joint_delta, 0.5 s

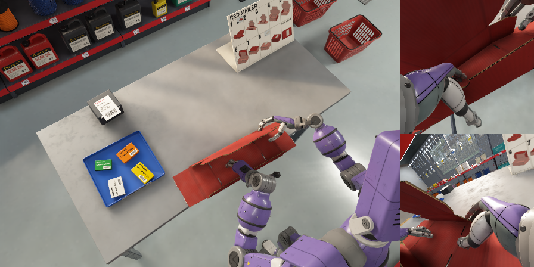R joints 34 23 1 89 79 -65 11, 518 -149 55, -7 87 -48, 100 7 -2, 53, tips 15 13 124, 21 81 125, 4 81 125, -13 81 121. L joints 39 19 -41 120 3 -93 43, 442 57 18, 0 1 -100, -100 4 0, 96, tips 15 11 123, 21 -106 124, 2 -107 126, -13 -107 122. Torso joints 480. Base. Camera 266 486 1235, 32 -29 -90, -58 -81 6

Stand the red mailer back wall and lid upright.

R476481487540474522527497t500500500i500500500m500493500r501496500 L506495505478527495491500t501496501i500500500m504498501r500500500 T499 B500500500
